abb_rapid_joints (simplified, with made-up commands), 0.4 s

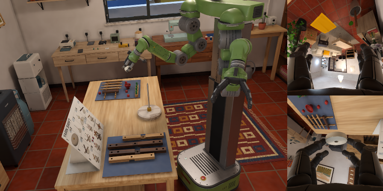R joints 1 -26 78 78 105 124 64, 529 -323 348, 40 -53 -75, 58 78 -24, 51, tips 19 -30 147, 18 37 147, -18 27 146, -18 -27 147. L joints 57 1 59 101 128 154 19, 394 576 470, 54 47 -70, -65 76 0, 126, tips 18 74 147, 18 -74 147, -18 -74 147, -18 74 147. Torso joints 830. Base. Camera 1060 1239 1032, -33 -80 -50, -91 42 -7
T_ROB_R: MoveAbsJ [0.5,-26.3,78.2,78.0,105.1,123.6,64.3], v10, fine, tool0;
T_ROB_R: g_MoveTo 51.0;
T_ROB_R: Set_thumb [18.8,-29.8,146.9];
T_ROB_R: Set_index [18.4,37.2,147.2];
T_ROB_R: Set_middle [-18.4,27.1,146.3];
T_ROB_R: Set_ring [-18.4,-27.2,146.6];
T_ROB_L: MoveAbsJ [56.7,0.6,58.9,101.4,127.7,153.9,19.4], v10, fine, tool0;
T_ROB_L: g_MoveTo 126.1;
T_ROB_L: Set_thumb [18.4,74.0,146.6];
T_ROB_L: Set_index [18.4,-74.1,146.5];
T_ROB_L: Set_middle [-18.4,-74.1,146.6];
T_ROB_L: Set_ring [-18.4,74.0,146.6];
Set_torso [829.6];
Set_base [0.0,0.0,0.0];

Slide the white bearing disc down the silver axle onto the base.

T_ROB_R: MoveAbsJ [-8.3,-40.4,79.1,99.3,115.3,126.6,59.0], v300, fine, tool0;
T_ROB_R: g_MoveTo 35.7;
T_ROB_R: Set_thumb [18.8,-26.8,146.8];
T_ROB_R: Set_index [18.4,32.7,146.9];
T_ROB_R: Set_middle [-18.4,26.9,146.2];
T_ROB_R: Set_ring [-18.4,-27.4,146.5];
T_ROB_L: MoveAbsJ [56.6,0.5,59.0,101.4,127.6,153.9,19.3], v10, fine, tool0;
Set_base [0.0,-0.1,0.0];
